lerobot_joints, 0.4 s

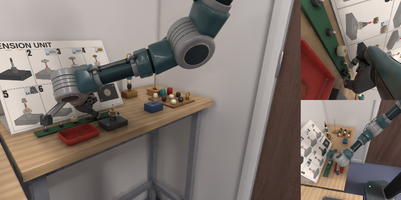R joints 31 13 -57 62 -25 -84 51, 566 -183 879, -10 -69 -72, 98 -21 7, 16, tips 15 25 124, 15 69 126, 6 44 74, -10 40 66, -21 39 60. Torso joints 914. Base. Camera 26 254 1154, 54 -78 -31, -82 -57 2
{"j1.pos": 30.7, "j2.pos": 12.7, "j3.pos": -57.1, "j4.pos": 62.2, "j5.pos": -24.8, "j6.pos": -84.1, "j7.pos": 51.2, "grip.pos": 17, "thumb_x.pos": 14.8, "thumb_y.pos": 25.2, "thumb_z.pos": 124.2, "index_x.pos": 14.9, "index_y.pos": 69.1, "index_z.pos": 125.9, "middle_x.pos": 6.4, "middle_y.pos": 43.9, "middle_z.pos": 74.5, "ring_x.pos": -9.5, "ring_y.pos": 40.4, "ring_z.pos": 66.3, "little_x.pos": -21.4, "little_y.pos": 39.2, "little_z.pos": 59.6, "t1.pos": 914.0, "forward.pos": 0.0, "left.pos": 0.0, "turn_left.pos": 0.0}

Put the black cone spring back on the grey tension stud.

{"j1.pos": 30.1, "j2.pos": 13.1, "j3.pos": -57.6, "j4.pos": 61.7, "j5.pos": -25.7, "j6.pos": -82.2, "j7.pos": 52.6, "grip.pos": 17, "thumb_x.pos": 14.9, "thumb_y.pos": 24.7, "thumb_z.pos": 124.4, "index_x.pos": 14.8, "index_y.pos": 68.7, "index_z.pos": 125.8, "middle_x.pos": 6.3, "middle_y.pos": 44.0, "middle_z.pos": 74.6, "ring_x.pos": -9.5, "ring_y.pos": 40.4, "ring_z.pos": 66.3, "little_x.pos": -21.2, "little_y.pos": 39.3, "little_z.pos": 59.2, "t1.pos": 914.0, "forward.pos": -0.1, "left.pos": 0.0, "turn_left.pos": 0.0}
